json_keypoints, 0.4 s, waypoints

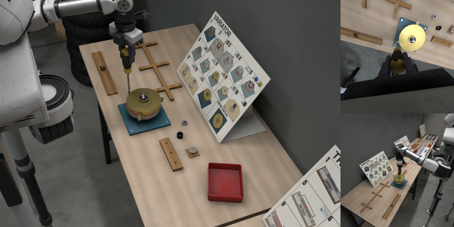R 537 277 1082, 0 0 -100, 49 -87 0, 31. Base. Camera 248 -831 1982, 26 64 -72, 93 -36 3
{"arm": {"points": [536.7, 276.8, 1202.3, 524.7, 299.1, 1082.3, 549.5, 254.7, 1082.3]}, "base": [0.0, 0.0, 0.000]}

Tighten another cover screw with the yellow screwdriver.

{"arm": {"points": [538.1, 275.9, 1212.2, 537.8, 285.2, 1092.2, 538.0, 265.2, 1092.3]}}
